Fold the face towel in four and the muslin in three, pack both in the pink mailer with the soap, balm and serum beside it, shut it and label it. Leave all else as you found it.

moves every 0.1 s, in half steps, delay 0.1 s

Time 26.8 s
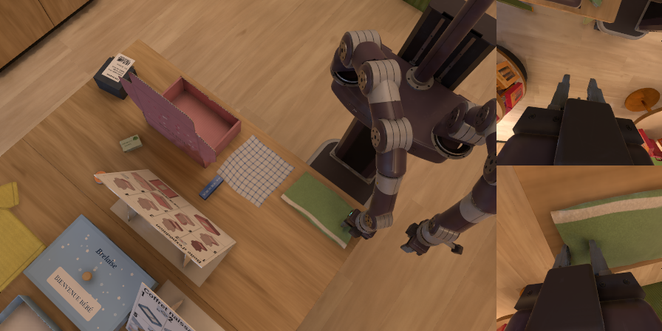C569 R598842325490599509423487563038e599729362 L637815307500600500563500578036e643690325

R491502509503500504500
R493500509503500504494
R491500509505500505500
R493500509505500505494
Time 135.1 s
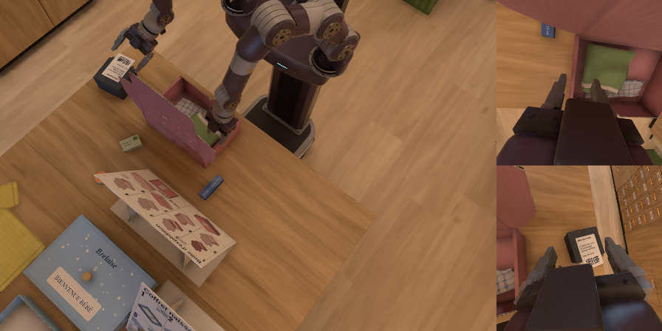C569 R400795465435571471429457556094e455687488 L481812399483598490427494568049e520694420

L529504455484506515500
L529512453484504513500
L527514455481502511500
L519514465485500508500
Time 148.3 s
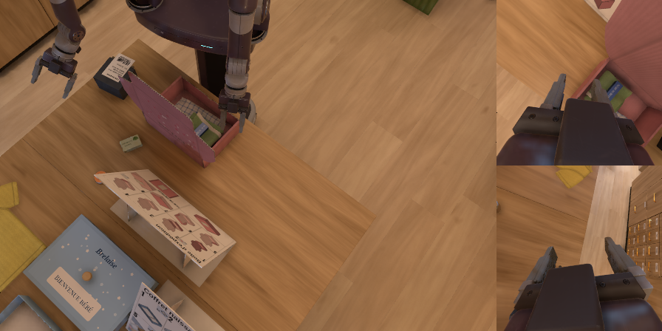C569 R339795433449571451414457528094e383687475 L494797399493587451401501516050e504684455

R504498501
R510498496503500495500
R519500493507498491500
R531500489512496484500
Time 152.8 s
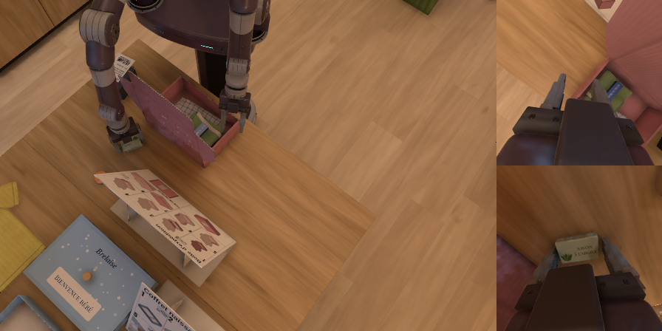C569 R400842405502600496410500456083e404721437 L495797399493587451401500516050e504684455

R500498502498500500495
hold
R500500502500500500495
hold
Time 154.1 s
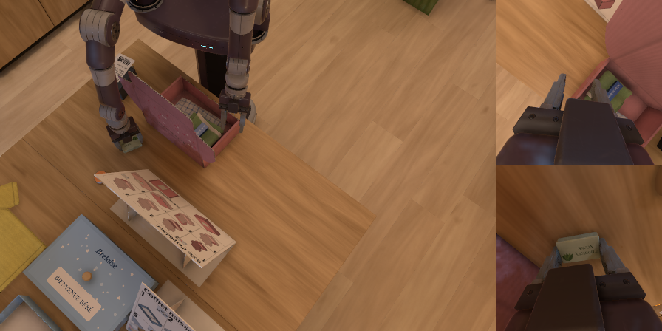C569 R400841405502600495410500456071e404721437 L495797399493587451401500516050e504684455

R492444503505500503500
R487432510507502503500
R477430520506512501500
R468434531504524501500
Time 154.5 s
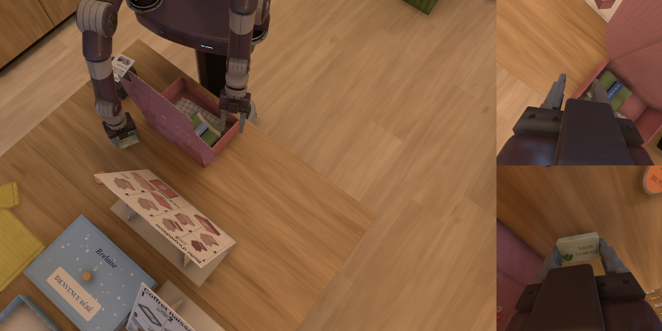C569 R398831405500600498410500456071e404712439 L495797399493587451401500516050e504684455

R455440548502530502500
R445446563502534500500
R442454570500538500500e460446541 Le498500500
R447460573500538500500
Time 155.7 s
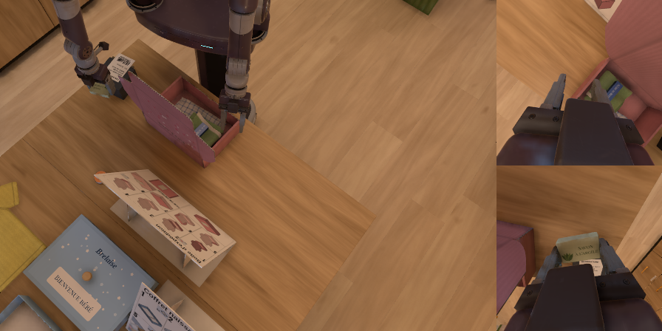C569 R379809445500600499405500530071e391686464 L495797399493587451401500516050e504684455

R571498556502530500500
R590498545500528500500e556490506
R592498520500524500500
R585498499502522500500
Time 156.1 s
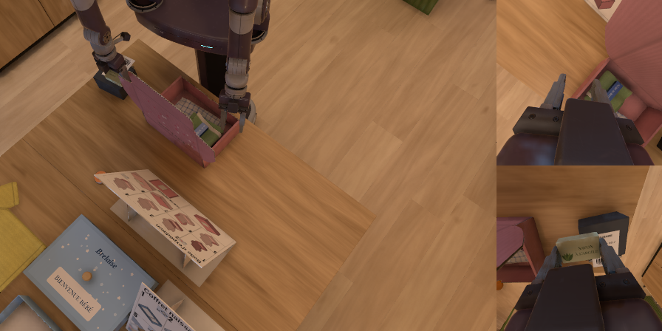C569 R393809457500600499414500551071e398683467 L495797399493587451401501516050e504684455

R579500474502514500500
R576500452500508498500
R578502441500506498500
R581502435500504498500
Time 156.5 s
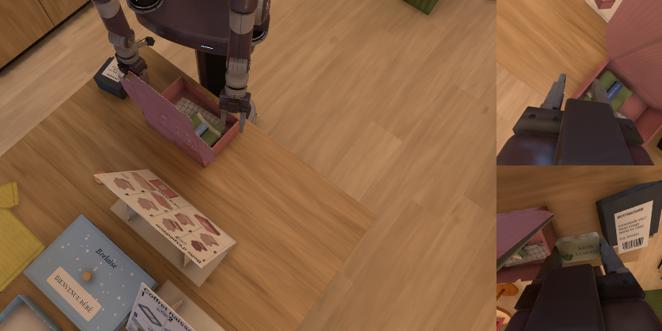C569 R410810454499600500421499561071e412683459 L495797399493587451401501516050e504684455

R580506429500502498500
R575512424498502498500
R565520425
R554530433
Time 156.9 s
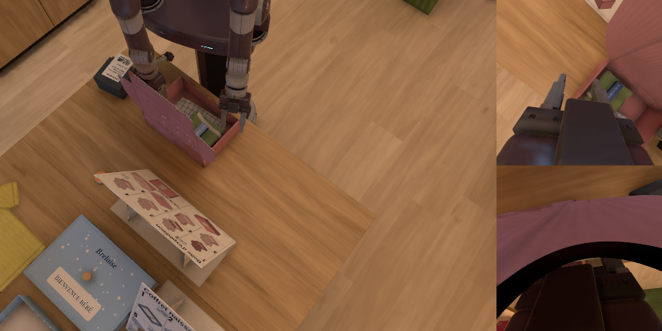C569 R427813440500600500423500563071e426687450 L495797399493587451401501516050e504684455

R535544454
R518554475
R506550489
R501542496
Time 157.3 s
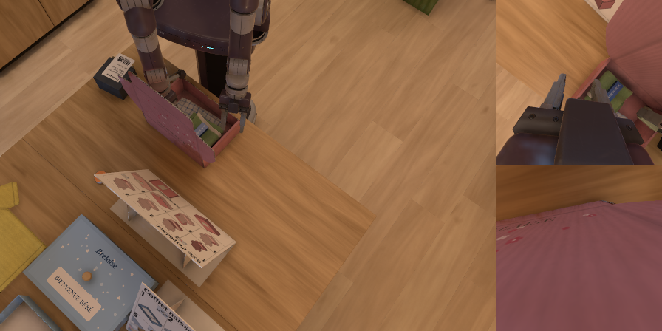C569 R435821431500600500423499563071e432697443 L495797399493587451401500516050e504684455

R500524500
R500508502500500500500
R500498502
hold
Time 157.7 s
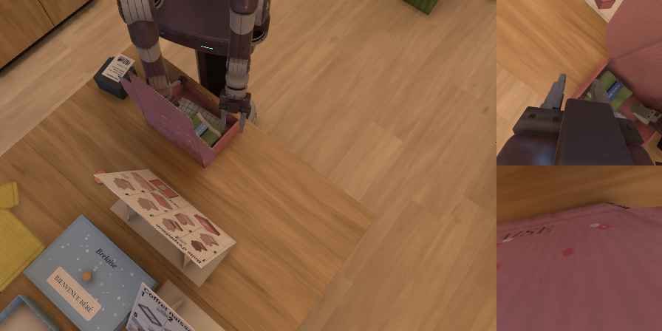C569 R435829429500600500423500563071e433702440 L495797399493587451401500516050e504684455

R500500500
R498514500
R498530500
R498536500
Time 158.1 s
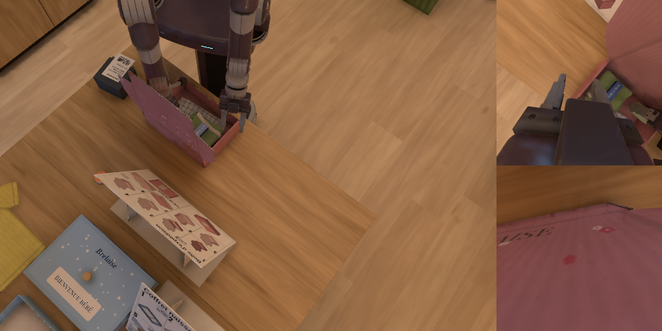C569 R435831429500600500423500563071e433703440 L495797399493587451401500516050e504684455

R498536500
R498534502
R500530502
R500518502
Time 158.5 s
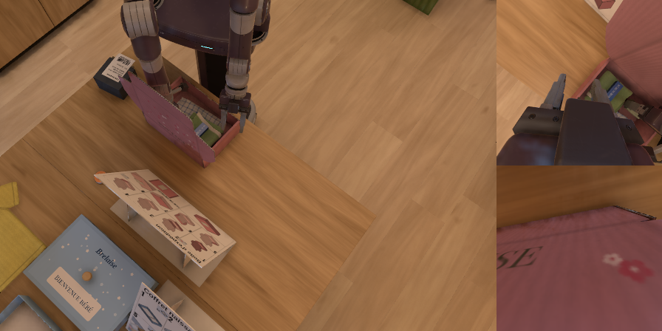C569 R435839429500600501423500563071e434711436 L495797399493587451401500516050e504684455

hold
hold
hold
hold
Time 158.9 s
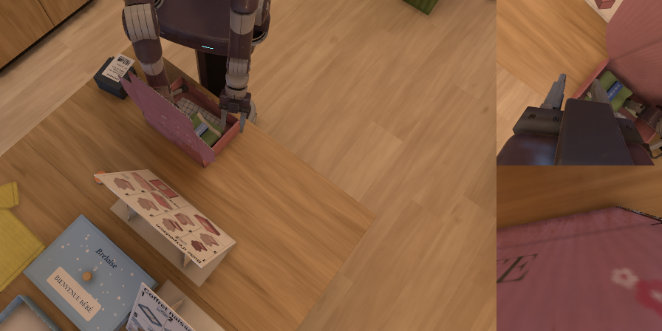C569 R435840429500600500423500563071e434714435 L495797399493587451401500516050e504684455

R499500504500500500514
R499500504500500500508
hold
hold
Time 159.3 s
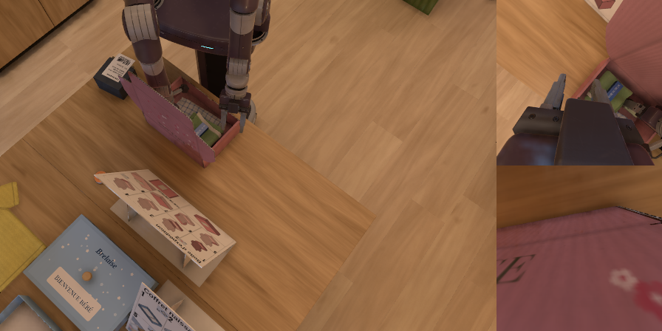C569 R435841429500600500423500563079e434714435 L495797399493587451401500516050e504684455

hold
hold
R500486500498500500500
R500470500496500499500
R500454502492500499500
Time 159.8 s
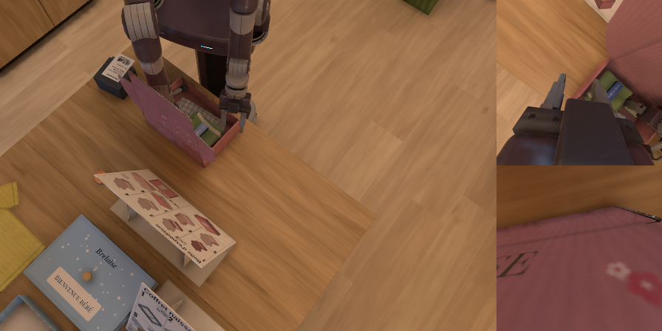C569 R435839429500600499423500563079e434713436 L495797399493587451401500516050e504684455

R501446504488498498503
R505452503484490499500
R509464503482484499495
R510476500484478499500
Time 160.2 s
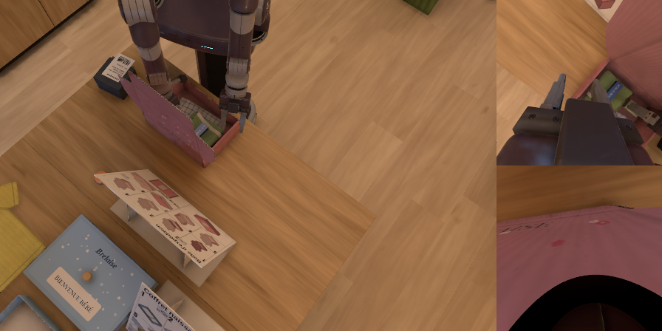C569 R436829429502599489420508559082e434703440 L495797399493587451401500516050e504684455

R510484500486476498496
R510488500486476500500
R510488500486474502497
R512492500486474502500
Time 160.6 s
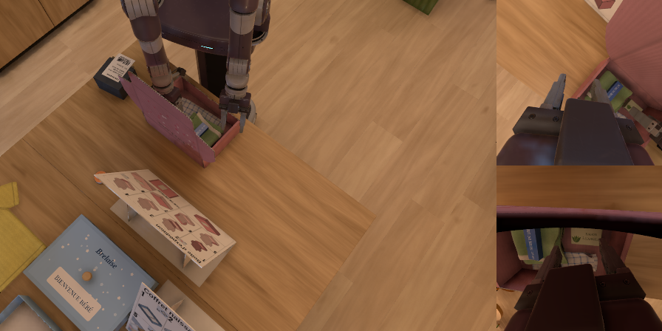C569 R438825429505598479411514543070e435700443 L495797399493587451401500516050e504684455

R512494502486476502500
R512496502486476502500
R512500500486474502494
R514500500486474502500
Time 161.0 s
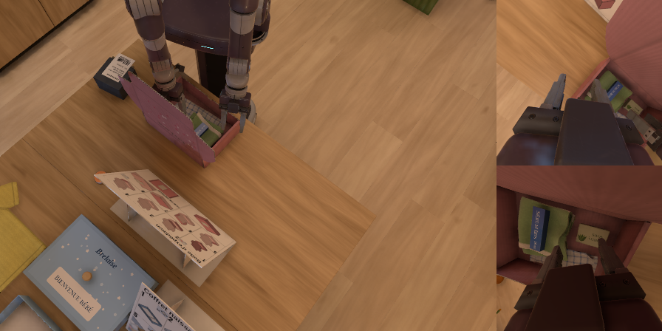C569 R441825429508595470404515524064e437700443 L495797399493587451401500516050e504684455

R514500500486476504500
R514500500486476504500
R514500500484476504496
R514500500484476504500
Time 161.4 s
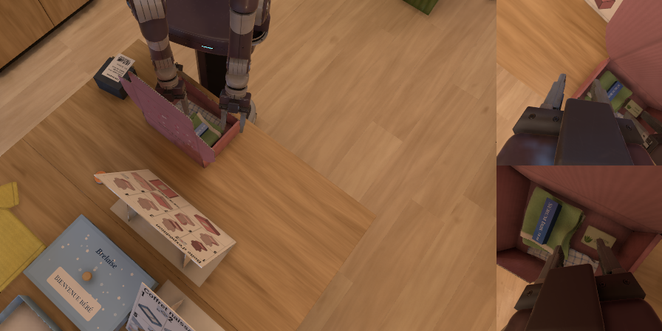C569 R444825428511593464401514506064e439703443 L495797399493587451401500516050e504684455

R516500500484476504500
R516500500484476504500
R516502500483478505500
R514506500483478505500
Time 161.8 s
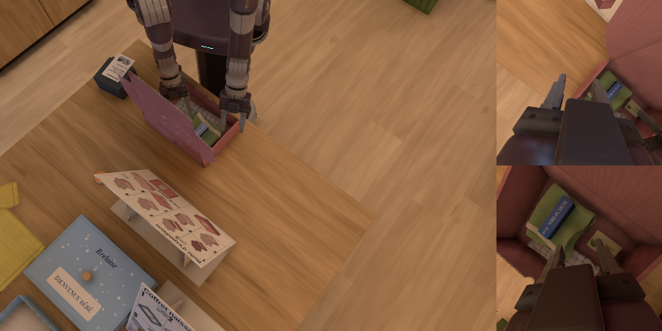C569 R448825428515588455402509485060e442706443 L495797399493587451401500516050e504684455

R514508498483478505500
R512508498483480505500
R510506498482484503500
R506506501486488502500
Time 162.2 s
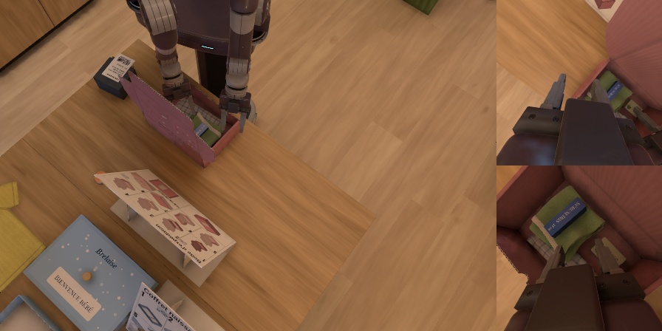C569 R450827427519583447405503470060e445712442 L495797399493587451401500516050e504684455

R506506501490490502500
hold
hold
hold
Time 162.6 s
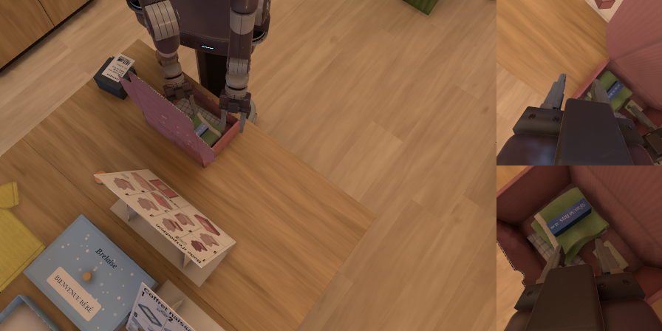C569 R452828427522579443407500463060e447717441 L495797399493587451401500516050e504684455

R494490503504504499500
R490482504510506500504
R485476506516510501500
R479470509523514503500
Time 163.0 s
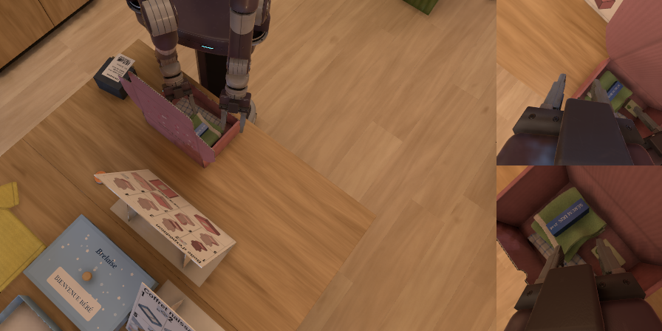C569 R451827427521581445406501466064e446713441 L495797399492587451401500516050e504684455

R474466512527518504500
R470466517529520504500
R465468520529522504500
R459472523529522504503
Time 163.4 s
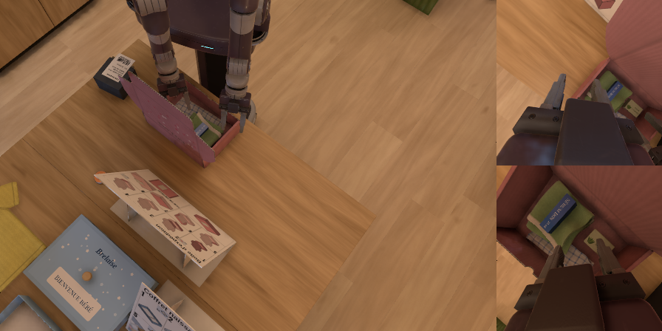C569 R445819430512591461402505480064e441699446 L495797399492587451401500516050e504684455

R457474525529522504500
R458476527529524504496
R454478529527524504500
R451480534527526504500
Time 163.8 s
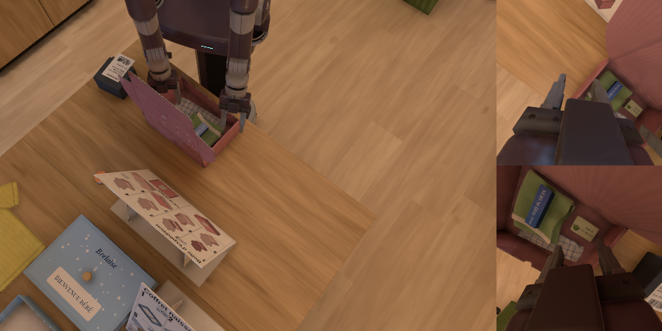C569 R436814435505598479400505497064e433689450 L495797399492587451401500516050e504684455

R443482539525528504500
R434484547521528503500
R423486552514530502500
R414488560512532502505
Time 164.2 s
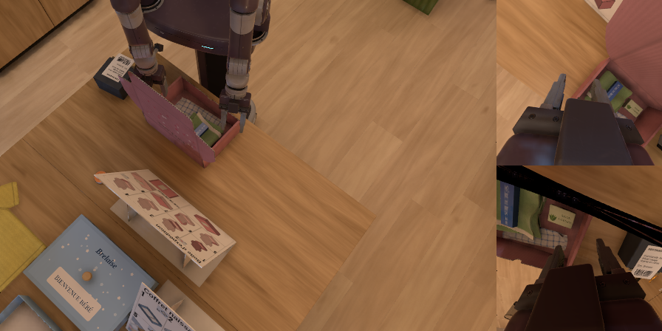C569 R425811442501600493401502515064e424684453 L495797399492587451401500516050e504684455

R411490562508532501500
R411494562506530501500
R406496549504524501500
R403496527502516502500
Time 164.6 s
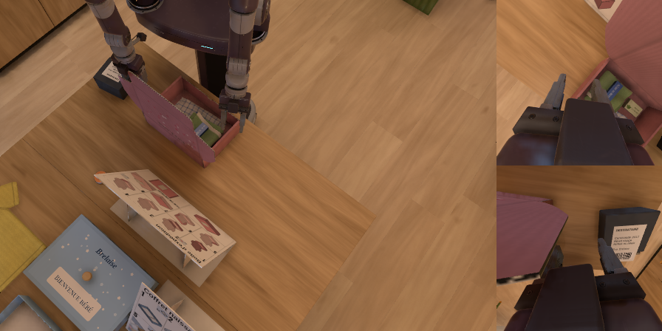C569 R404809455501600500408501539069e407682457 L495797399492587451401500516050e504684455

R402500497500510502500
R408504470500506502500
R430504438
R449504417500496500500
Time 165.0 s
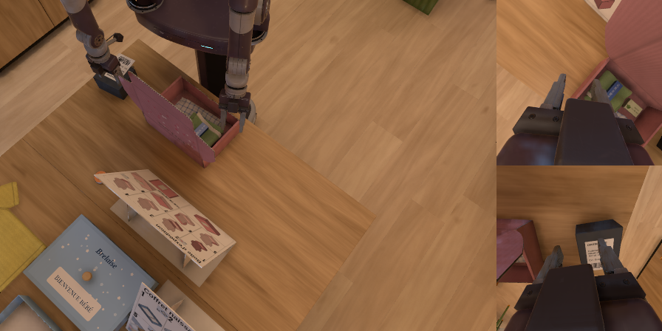C569 R386808454500600500411500545069e391682463 L495797399492587451401500516050e504684455

R467504402500490502500
R482508396498488502505
R489508392498490502500
R492510394498490500497
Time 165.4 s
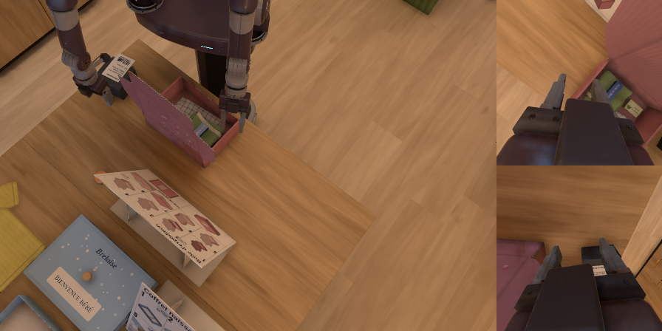C569 R378810434500600501408500540074e390688456 L495797399493587451401500516050e504684455

R498514393494490503500
R503518392490492504500
R510520393488492504500
R512522395484494504500
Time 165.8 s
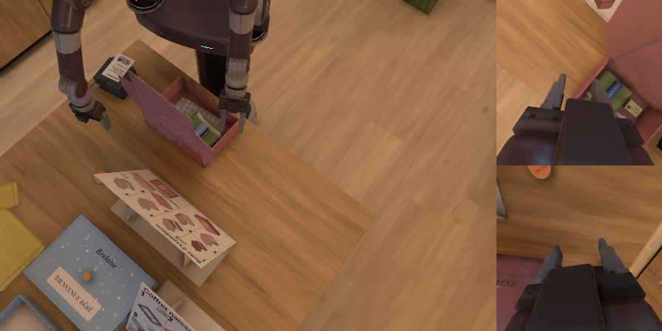C569 R377814408499600498406499533071e393697447 L495797399493587451401501516050e504684455

R508524398483496505500
R503528400481496505504
R498530409481498505500
R494532422481500505497
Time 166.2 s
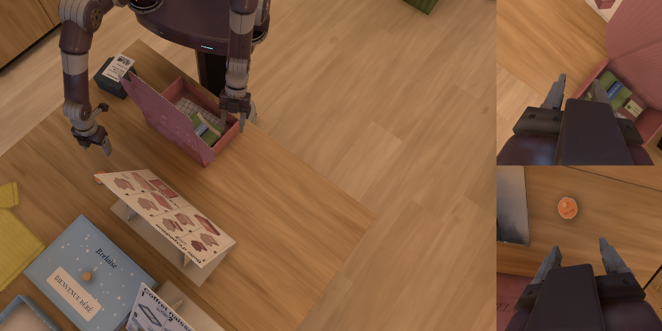C569 R379820386495599487405500530075e396709439 L495797399493587451401500516050e504684455

R491526441484500504500
R492520461488500504500
R497510480
hold
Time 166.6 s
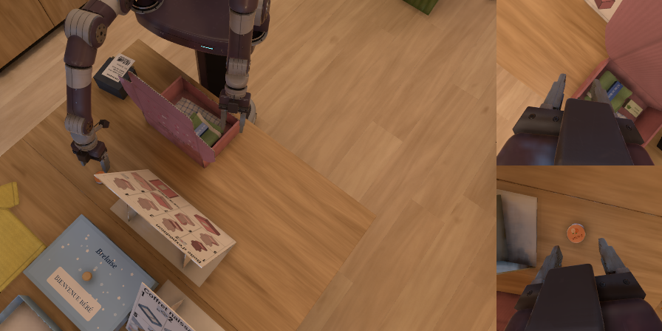C569 R377825375493597479405500530072e396719435 L495797399493587451401500516050e504684455

R500498500496500501500
hold
hold
hold
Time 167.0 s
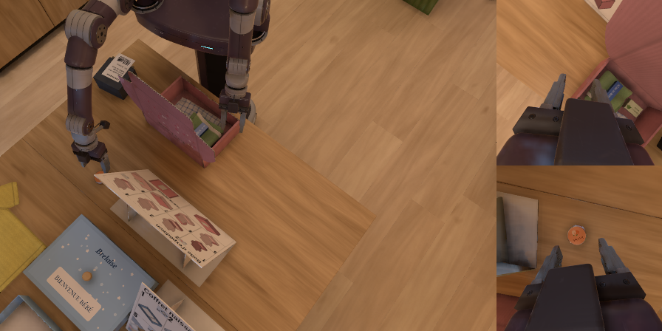C569 R377825374492597477405500530072e396720435 L495797399493587451401500516050e504684455

R500510498
R499522496
R499534492
R498542490
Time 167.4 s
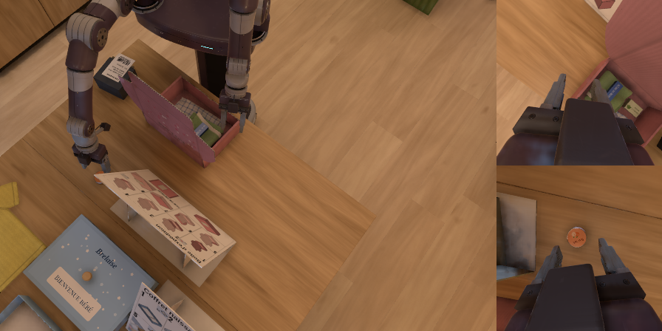C569 R377829373493597477405500530072e396723434 L495797399493587451401500516050e504684455

R498546490
R498546488
R500536490
R501524494
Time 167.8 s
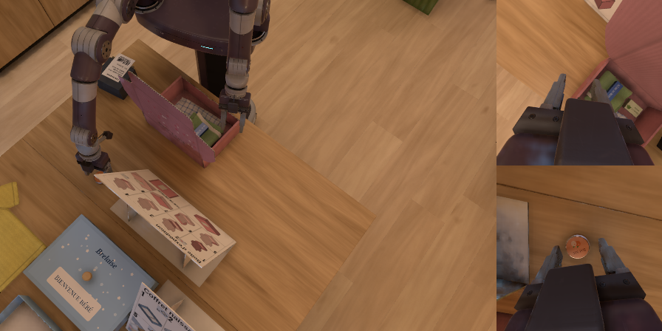C569 R376839371493597477405500530072e395734432 L495797399493587451401500516050e504684455

R502512498
hold
hold
hold
R498498502500500500495
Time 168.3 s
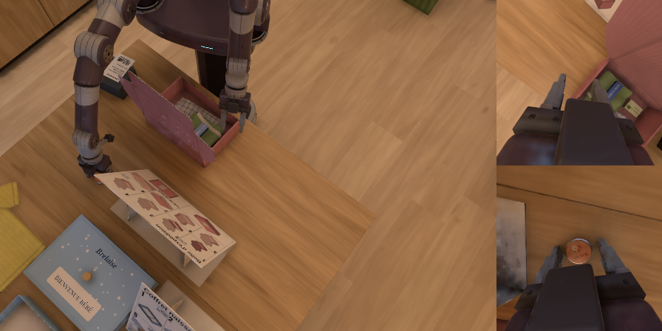C569 R376841370493597477405500530072e396738432 L495797399493587451401500516050e504684455

hold
R500498502500500500495
hold
R500498502500500500495
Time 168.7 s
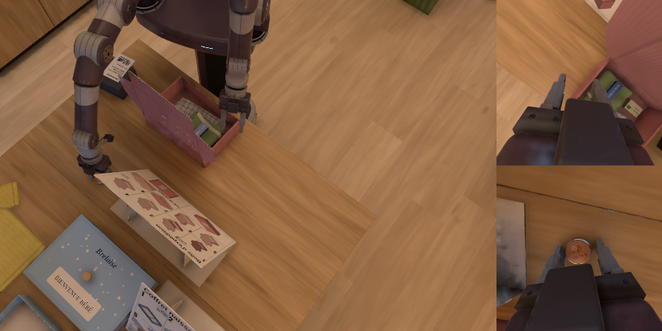C569 R376841370493597477405500530061e396738432 L495797399493587451401500516050e504684455

hold
R500498502500500500495
hold
R500498502500500500495
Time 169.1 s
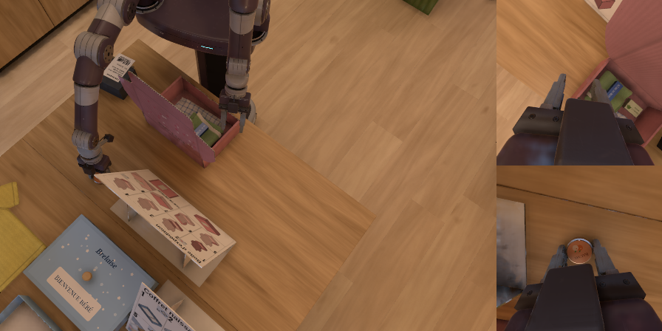C569 R376841370493597477405500530051e396738432 L495797399493587451401500516050e504684455

hold
R500498502500500500495
hold
R500498502500500500495
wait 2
R503482508
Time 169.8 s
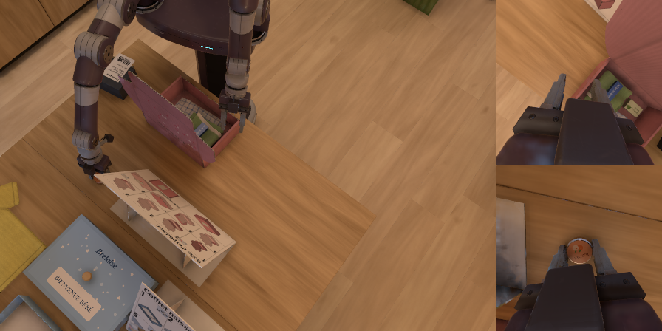C569 R376841370493597477405500530048e396738432 L495797399493587451401500516050e504684455

R504464512
R505444519
R507432529502500500500
R505428546506500497500
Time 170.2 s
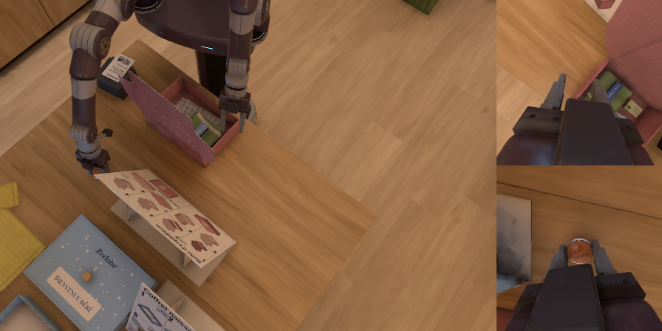C569 R377833373492597477405500530048e396730433 L495797399493587451401500516050e504684455

R504432562510500496500
R500442577514500496500
R499454585516500498500
R498464591516500496500
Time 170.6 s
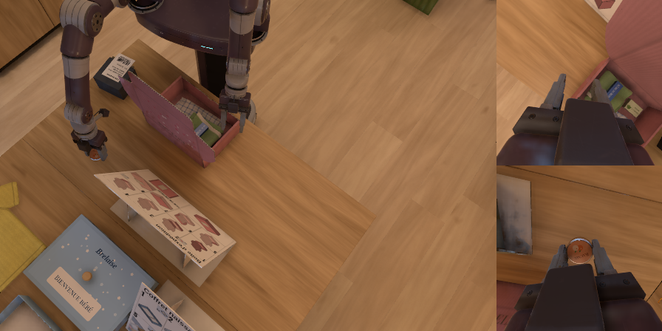C569 R377820386494598483405500530048e395712438 L495797399493587451401500516050e504684455

R499470595516502496500
R499474597516504496500
R499478599515504494500
R502482601513506494500
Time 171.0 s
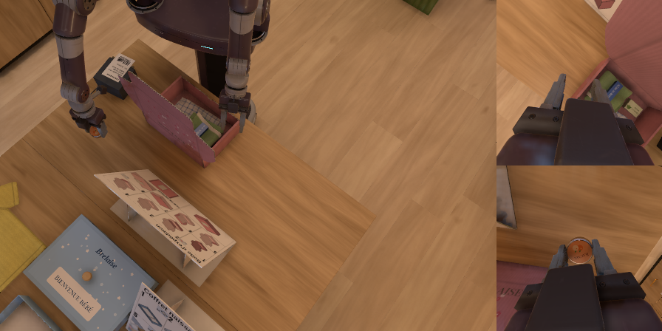C569 R377814403497600492405499531048e394700445 L495797399493587451401500516050e504684455

R503484601512508496500
R505484598508510497500
R505484598506510499500
R505488598504510499500
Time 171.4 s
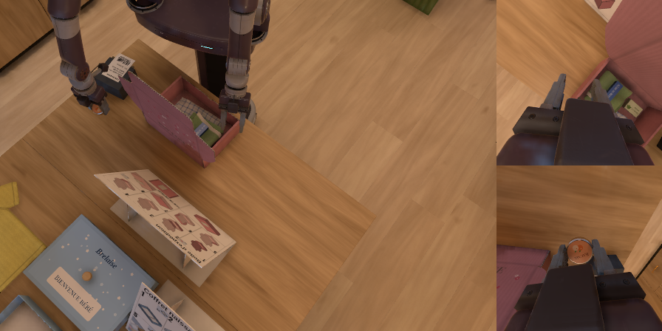C569 R378811427500600499407500537048e391691453 L495797399493587451401500516050e504684455

R509490596502512500500
R519490594502510500500
R530490590502508500504
R552494575
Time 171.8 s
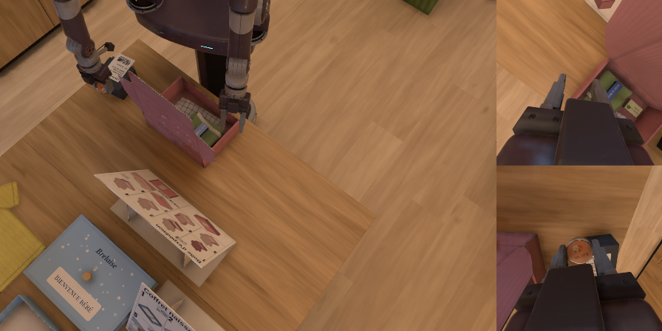C569 R380809444500600500410500543048e390685461 L495797399493587451401500516050e504684455

R576498557502500500500
R590500533500494500500
R597502513500490500500
R595504489502484500500
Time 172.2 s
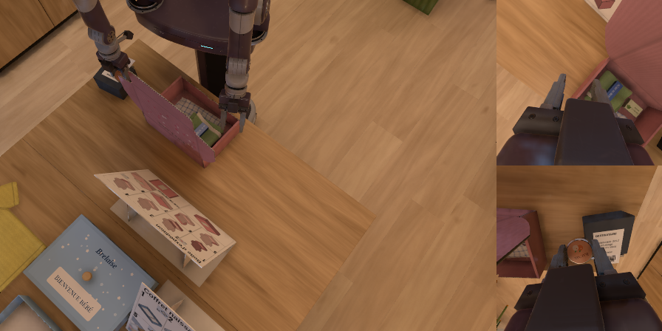C569 R397808457499600500410500543048e397682463 L495797399493587451401501516050e504684455

R588504468500478498500
R578506457500472498500
R570506457500468498500
R565506460500466500500
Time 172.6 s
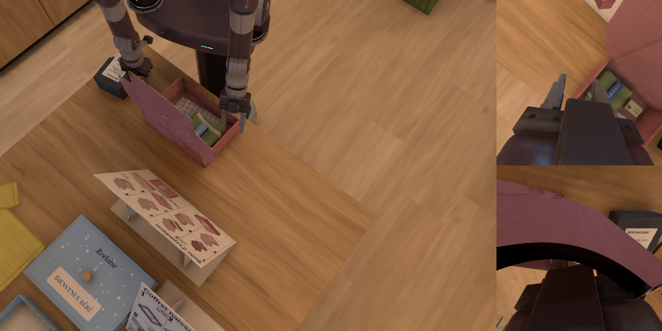C569 R413810451499600500404499529048e414683457 L495797399493587451401501516050e504684455

R565508464498464500500
R568514471494464501500
R571520477492466499500
R573526487490468498500
